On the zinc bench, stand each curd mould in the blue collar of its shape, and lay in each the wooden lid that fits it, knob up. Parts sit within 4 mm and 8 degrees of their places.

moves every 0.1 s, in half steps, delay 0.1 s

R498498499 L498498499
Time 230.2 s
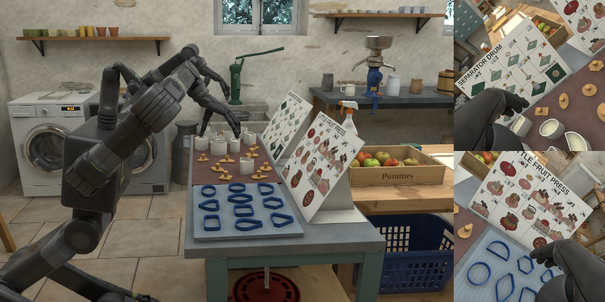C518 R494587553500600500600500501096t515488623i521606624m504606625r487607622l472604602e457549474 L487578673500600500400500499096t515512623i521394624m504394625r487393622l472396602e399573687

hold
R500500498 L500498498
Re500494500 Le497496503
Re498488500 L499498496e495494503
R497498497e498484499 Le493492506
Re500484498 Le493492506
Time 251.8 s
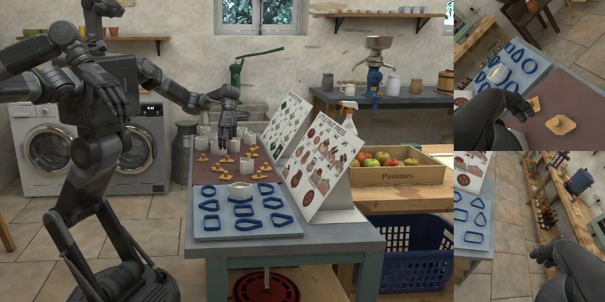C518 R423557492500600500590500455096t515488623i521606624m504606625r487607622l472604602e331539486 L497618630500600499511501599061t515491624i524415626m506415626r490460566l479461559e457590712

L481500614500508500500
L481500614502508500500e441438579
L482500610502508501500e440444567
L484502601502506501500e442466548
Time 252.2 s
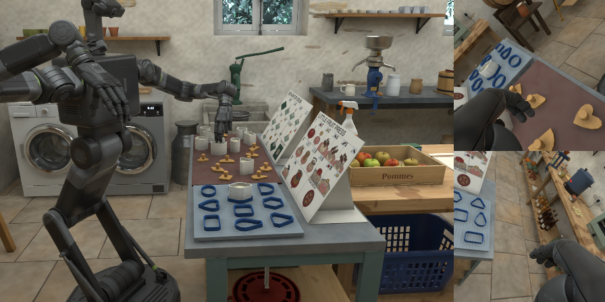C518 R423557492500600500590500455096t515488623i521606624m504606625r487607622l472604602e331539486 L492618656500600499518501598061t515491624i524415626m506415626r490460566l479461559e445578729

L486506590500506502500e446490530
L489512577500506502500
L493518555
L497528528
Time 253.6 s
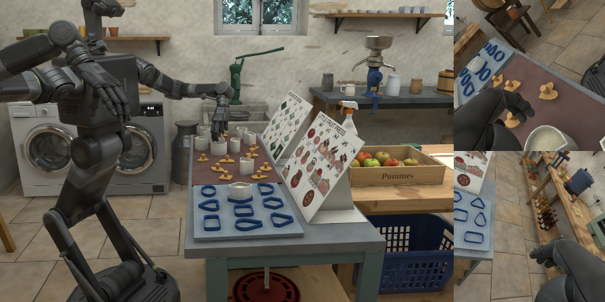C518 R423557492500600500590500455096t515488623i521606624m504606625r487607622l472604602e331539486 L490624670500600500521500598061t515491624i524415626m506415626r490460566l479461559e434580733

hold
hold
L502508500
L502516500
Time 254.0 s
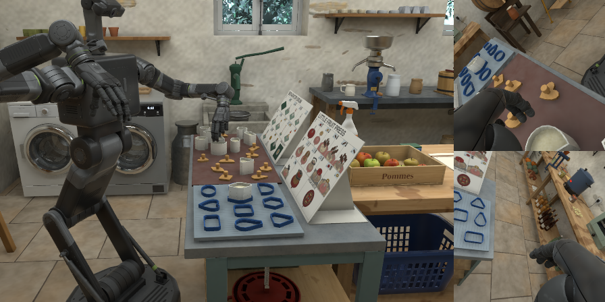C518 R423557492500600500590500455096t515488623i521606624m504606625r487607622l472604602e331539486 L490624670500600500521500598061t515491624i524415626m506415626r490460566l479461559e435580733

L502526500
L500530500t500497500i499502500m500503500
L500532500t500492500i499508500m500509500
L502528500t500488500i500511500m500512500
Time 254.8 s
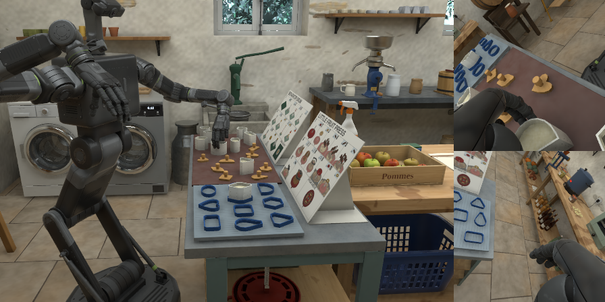C518 R423557492500600500590500455096t515488623i521606624m504606625r487607622l472604602e331539486 L491633670500600500521500598041t515484625i524427626m506427626r490460566l479461559e434583732

Lt502482496i499505498m500506497r500500497l500500497
Lt502480496i499508498m500508497
Lt502480496i499510498m499510497r500500497l501500497
Lr500500497
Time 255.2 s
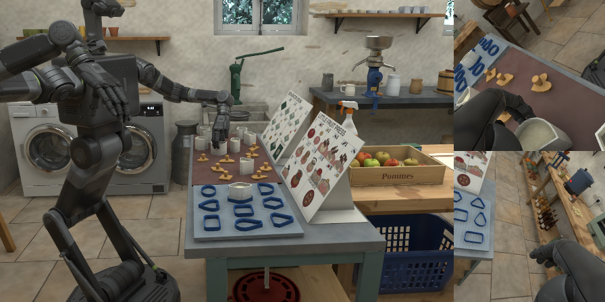C518 R423557492500600500590500455096t515488623i521606624m504606625r487607622l472604602e331539486 L491634670500600500521500598039t515482624i524427625m506427625r490460563l479461556e434583732

Ll501499498
L500500500r500500497l500500498
L500488500
L500472500r500499497l500500498
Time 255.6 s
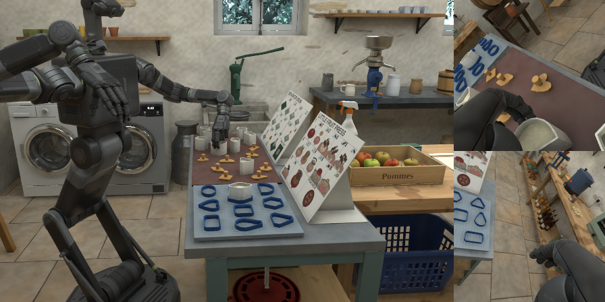C518 R423557492500600500590500455096t515488623i521606624m504606625r487607622l472604602e331539486 L490633670500600500521500598039t515482624i524427625m506427625r490460559l479460554e434583732

L501446498
L501432498
L502430500t501480496r499499499l500499499
L500442500
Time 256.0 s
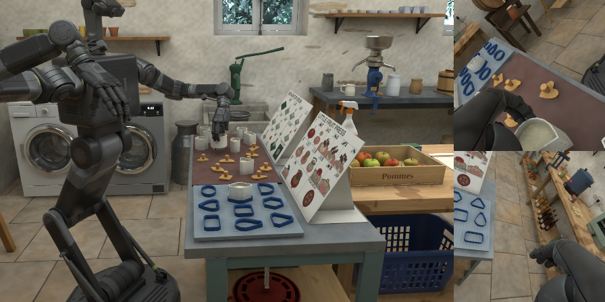C518 R423557492500600500590500455096t515488623i521606624m504606625r487607622l472604602e331539486 L491620670500600500521500598039t515482624i524427625m506427625r490459557l479460552e435579733

L500464500
Lr500499499l500499499
hold
hold
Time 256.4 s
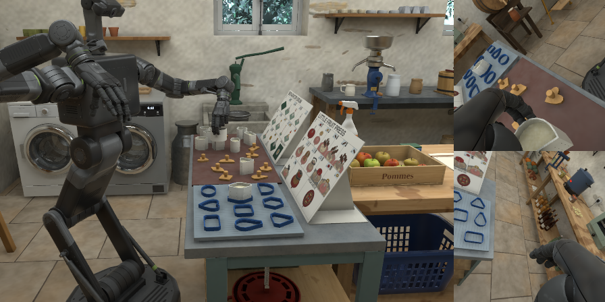C518 R423557492500600500590500455096t515488623i521606624m504606625r487607622l472604602e331539486 L490617670500600500521500598039t515482624i524427625m506427625r490458556l478458551e435578733

L507494486500494500500e509488502
L513490470500486500500
L521486451500478500500
L527484437500470500500
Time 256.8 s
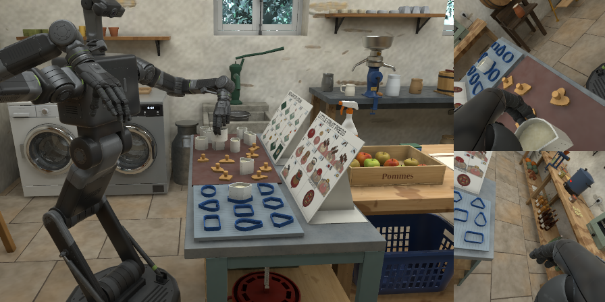C518 R423557492500600500590500455096t515488623i521606624m504606625r487607622l472604602e331539486 L493616665500600500512500599039t515482624i524427625m506427625r490458556l478458551e438575733

L531484428500466500500
L534486423498462499500
L534490421498462499500
L534494421500460498500
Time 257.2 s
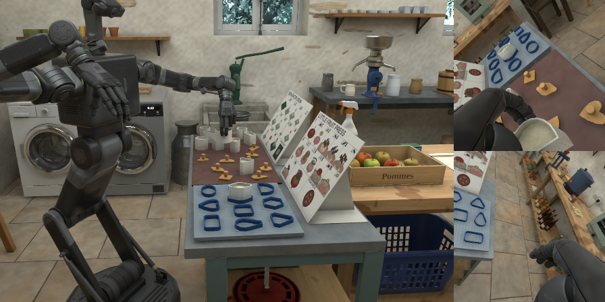C518 R423557492500600500590500455096t515488623i521606624m504606625r487607622l472604602e331539486 L500613648500600501484499599039t515482624i524427625m506427625r490458556l478458551e447571731

L533496419500460498500
L533496419498462499500
L535496419498462499500
L535498419500460500500t500480496m501509497r500499500
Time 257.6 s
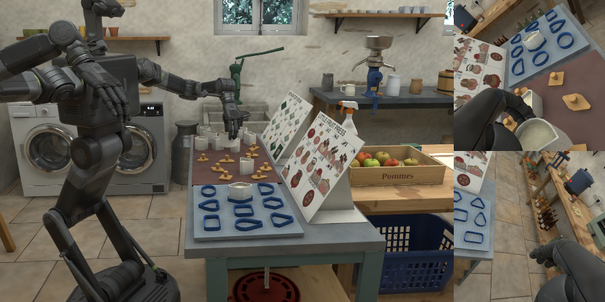C518 R423557492500600500590500455096t515488623i521606624m504606625r487607622l472604602e331539486 L507613632500600500457500590039t515482624i524427625m506427625r490458556l478458551e456581720

L533498419500460500500
L532498422500462498500
L534496421500462498500
L534496421500462498500
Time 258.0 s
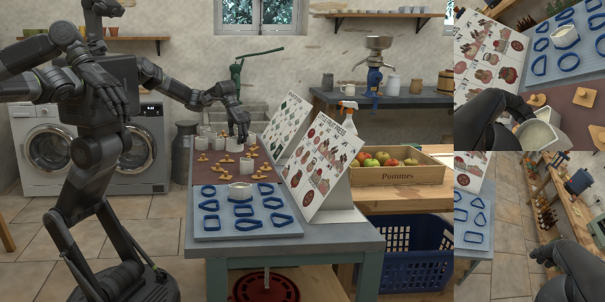C518 R423557492500600500590500455096t515488623i521606624m504606625r487607622l472604602e331539486 L513613618500600500437499578039t514482624i524428625m507427625r490457556l478458551e465591702

L532496422500462498500
L530498424500462498500
L532498424500462500500
L532498424500462500500
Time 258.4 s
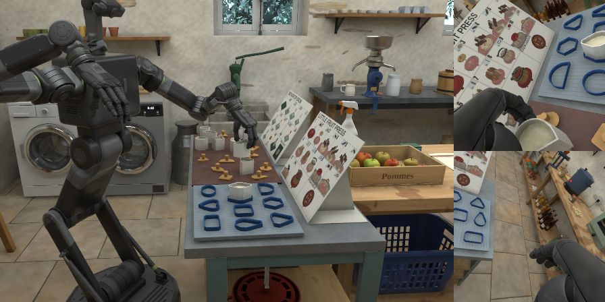C518 R423557492500600500590500455096t515488623i521606624m504606625r487607622l472604602e331539486 L520613602500600500418500558039t514482624i524428625m507427625r490457556l478458551e471595683

L532498424500462498500
L531498426500462498500t503480496m499510497
L531498426500462500500
L531500426502462500500
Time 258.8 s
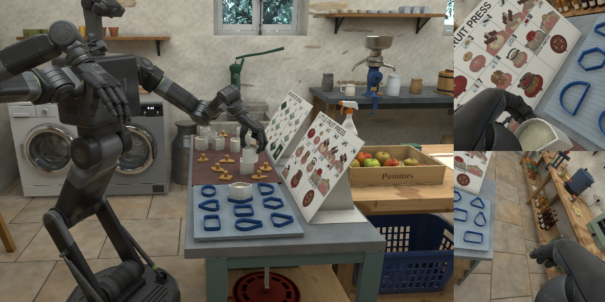C518 R423557491500600500590500455096t515488623i521606624m504606625r487607622l472604602e331539486 L526613586499600500406499534039t515482624i524428625m507427625r490457556l478458551e475595662

L532504424501462498500
L533510426500462498500
L530518431500464498500
L527524437500466500500
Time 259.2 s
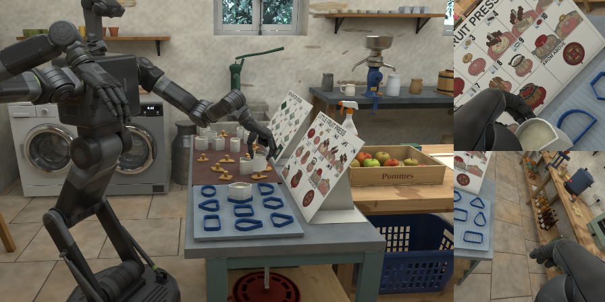C518 R423557491500600500590500455096t515488623i521606624m504606625r487607622l472604602e331539486 L533615570500600501400500508039t515482624i524427625m506427625r490457556l478458551e475590640

L521536451500474500500
L516544465498480499500
L508544483
L503534495500496500500
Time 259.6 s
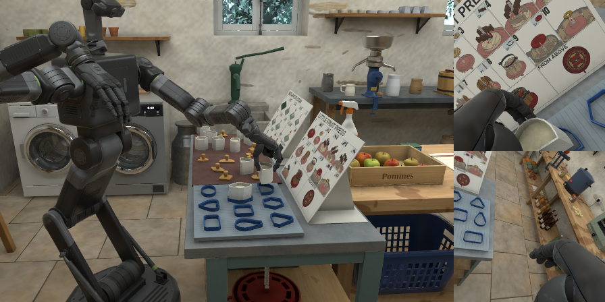C518 R423557491500600500590500455096t515488623i521606624m504606625r487607622l472604602e331539486 L537624562500600500400500493039t515482624i524427625m506427625r490457556l478458551e472586628

L499520504
hold
hold
hold
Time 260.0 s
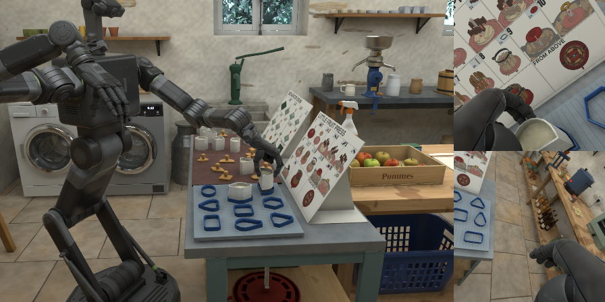C518 R423557491500600500590500455096t515488623i521606624m504606625r487607622l472604602e331539486 L537626562500600501400500493039t515482624i524427625m506427625r490457556l478458551e471587628

hold
hold
L497496505
L498496507
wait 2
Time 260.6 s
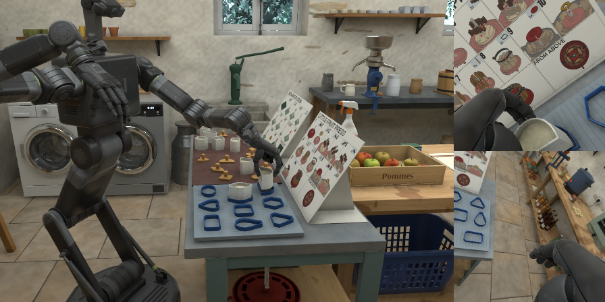C518 R423557491500600500590500455096t515488623i521606624m504606625r487607622l472604602e331539486 L537626562500600501400500493039t515482624i524427625m506427625r490457556l478458551e471587628

hold
L500496502
L503496503498498499500
L503498503
L501504506
L501508504
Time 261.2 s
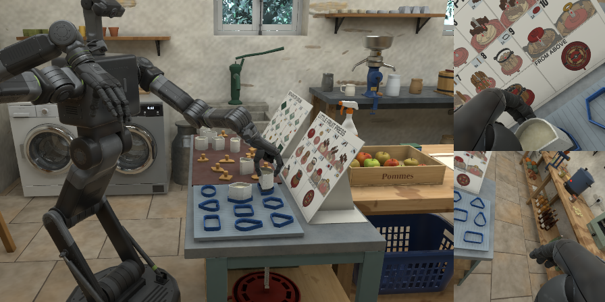C518 R423557491500600500590500455096t515488623i521606624m504606625r487607622l472604602e331539486 L537627562500600500400500492039t515482624i524427625m506427625r490457556l478458551e471588629

L499514504
L499516502
L499516502
L498512500
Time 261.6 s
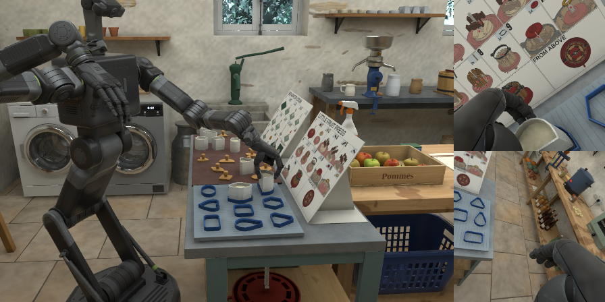C518 R423557491500600500590500455096t515488623i521606624m504606625r487607622l472604602e331539486 L537630562500600500400500492039t515482624i524428625m506427625r490457556l478458551e470589628

L499510502
hold
hold
hold
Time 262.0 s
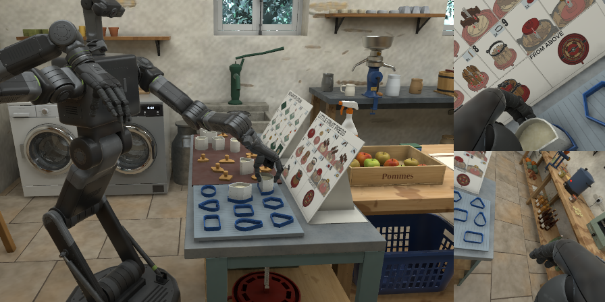C518 R423557491500600500590500455096t515488623i521606624m504606625r487607622l472604602e331539486 L537632562500600500400500492042t515484624i524427625m506427625r490457556l478458551e470589628

Lt500490499i499505499m500505499
Lt499500500i500501500m500501500
Lt500501500i500499500m500499500
Lt500501500i500498500m500498500
Lt500501500i500498500m500498500
Lt500502500i500497500m500497500
Lt500502500
Lt500501500i500498500m500498500r500501502l500501501
L499488502t500502500i500496500m500496500r500502503l500501504
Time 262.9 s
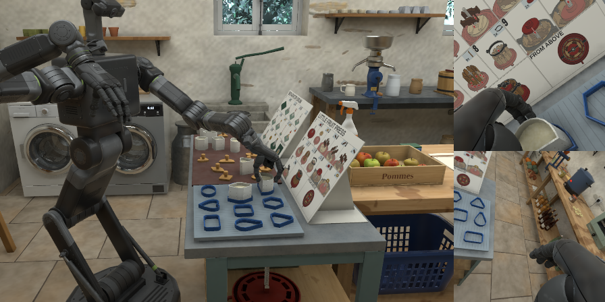C518 R423557491500600500590500455096t515488623i521606624m504606625r487607622l472604602e331539486 L537632562500600500400500492048t515486624i524423625m506423625r490457557l478459551e470589628

L499468502r500503505l500501503
L502448518500498500500t500501500r500501506l501501505
L507442546500494500500l500500503
L513450577500490500500t500504500i500495500m500495500r500500504l500500503e522504556
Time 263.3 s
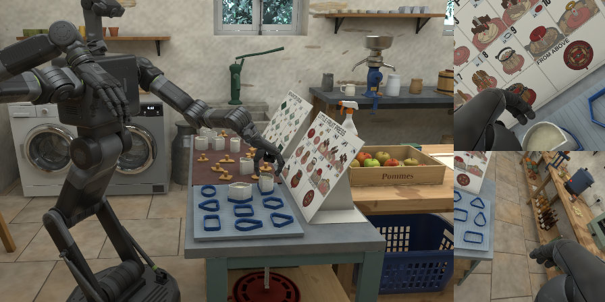C518 R423557491500600500590500455096t515488623i521606624m504606625r487607622l472604602e331539486 L538623566500600500401500490053t515487624i524420625m506419626r490459563l478460557e472588631

L515466599500488500500t500509500i500491500m500491500e522512573
L516480613500486500500
L513490616500486502500r500500501l501500501
L509494615500486502500
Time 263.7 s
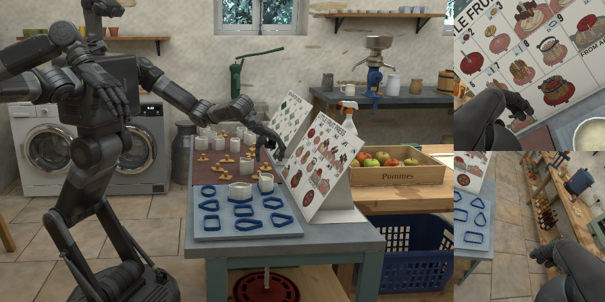C518 R423557492500600500590500455096t515488623i521606624m504606625r487607622l472604602e331539486 L541619587501600500402501481069t515495624i524411625m507411626r490460565l478460558e475592648

L506496614500486502500
L502498615500484500500l500501501
L499498618500484500500e493512586
L494500617500484500500
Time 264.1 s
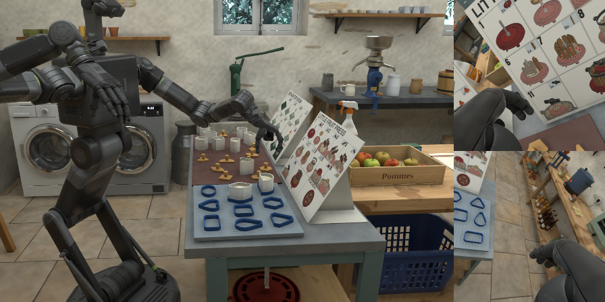C518 R423557491500600500590500455096t515488623i521606624m504606625r487607622l472604602e331539486 L542618611501600500405500470070t515496624i524411625m507411626r490460566l479461559e474596665

L493498617500484502500
L488498616500484502500
L484498617502484500500
L479500615502484500500
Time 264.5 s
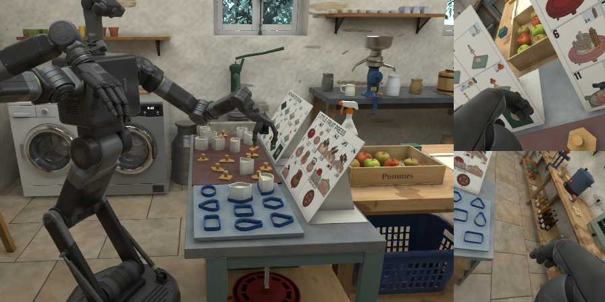C518 R423557492500600500590500455096t515488623i521606624m504606625r487607622l472604602e331539486 L540618634501600500408500460070t515496624i524411625m507411626r490460566l478461559e470598683

L475500614500484502500
L471498613500484502500e464490587
L468498609500484500500e458484589
L463498608500484500500
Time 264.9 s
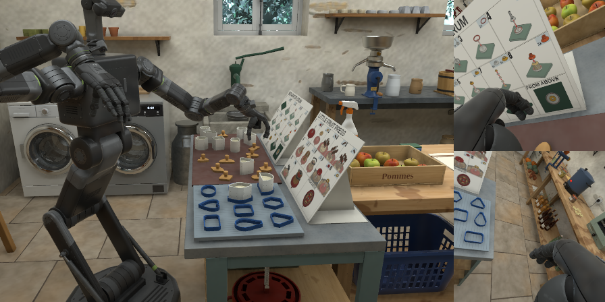C518 R423557492500600500590500455096t515488623i521606624m504606625r487607622l472604602e331539486 L533618660501600500414500448070t515496624i524411625m507411626r490460566l478461559e462596700

L459500607500484500500
L454500604500484502500
L450500603500482502500
L445498602500482502500
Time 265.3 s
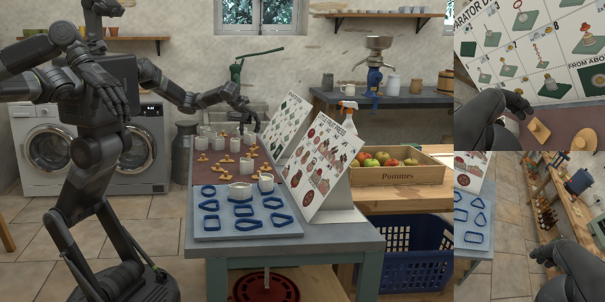C518 R423557492500600500590500455096t515488623i521606624m504606625r487607622l472604602e331539486 L523618681500600499421500439070t515496624i524411625m507411626r490460566l478461559e450592717

L443498599500484502500
L440498596502484501500
L435500595502484500500
L432502591500484500500
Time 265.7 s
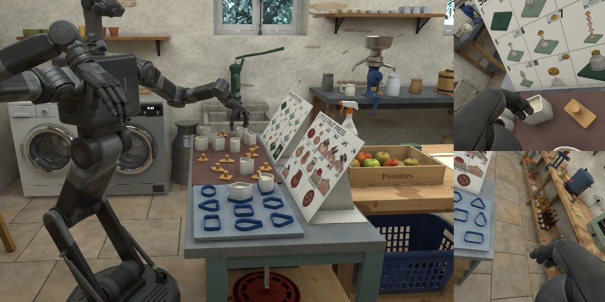C518 R423557492500600500590500455096t515488623i521606624m504606625r487607622l472604602e330539486 L512618699501600500427500431070t515496624i524411625m507411626r490460566l478461559e433588729

L430500590500484502500
L426500589500484502500
L423502587502484501500
L420502584502484501500e402516494
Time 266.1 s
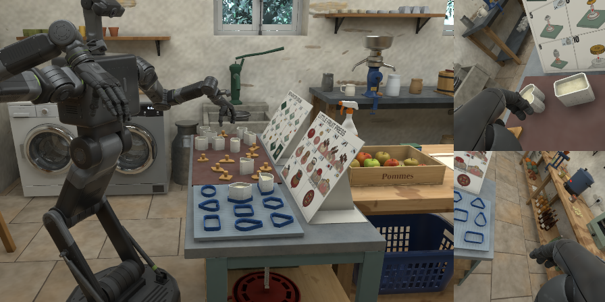C518 R423557492500600500590500455096t515488623i521606624m504606625r487607622l472604602e331539486 L497618717501600499435500424070t515496624i524411625m507411626r490460566l478461559e412594730

L419502580500484502500e403510492
L420504574500484502500e406508487
L421506570500486502500e411506481
L430506559502488501500e422504478
